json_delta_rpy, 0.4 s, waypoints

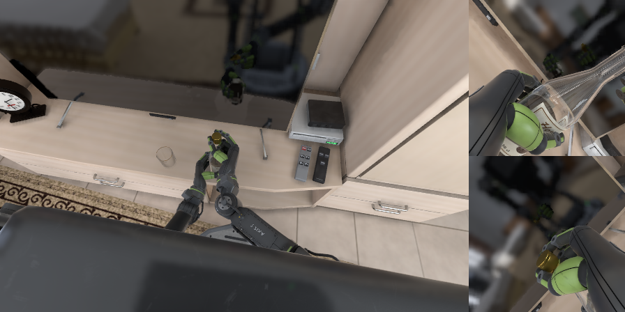R 440 144 237, 61 79 0, 79 -61 -1, 0, tips 19 41 123, 24 68 126, 5 38 64, -10 38 59, -21 38 55. L 443 125 88, 67 -75 0, -75 -67 -2, 56, tips 16 -12 124, 20 -83 125, 3 -83 125, -13 -83 121, -27 -87 109. Camera 84 12 809, 47 8 -88, 17 -98 0

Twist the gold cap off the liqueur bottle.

{"right": {"position": {"x": 0.7, "y": -0.2, "z": 1.9}, "rotation": {"roll": 0.0, "pitch": -0.2, "yaw": -0.1}, "thumb": {"thumb_x": 4.2, "thumb_y": 42.3, "thumb_z": -34.6}, "index": {"index_x": -1.2, "index_y": -20.5, "index_z": -7.0}, "middle": {"middle_x": -0.3, "middle_y": 5.6, "middle_z": -5.2}, "ring": {"ring_x": -0.2, "ring_y": 0.1, "ring_z": -0.6}, "little": {"little_x": 0.5, "little_y": 0.0, "little_z": 0.1}}, "left": {"position": {"x": -0.7, "y": 0.6, "z": -0.5}, "rotation": {"roll": 0.0, "pitch": 0.2, "yaw": 0.1}, "grip": 0.43, "thumb": {"thumb_x": 1.0, "thumb_y": -54.0, "thumb_z": -20.0}, "index": {"index_x": -0.1, "index_y": 32.1, "index_z": -7.0}, "middle": {"middle_x": 1.1, "middle_y": 16.5, "middle_z": -4.0}, "ring": {"ring_x": 0.8, "ring_y": 9.1, "ring_z": -1.1}, "little": {"little_x": -0.1, "little_y": 4.1, "little_z": 1.0}}}
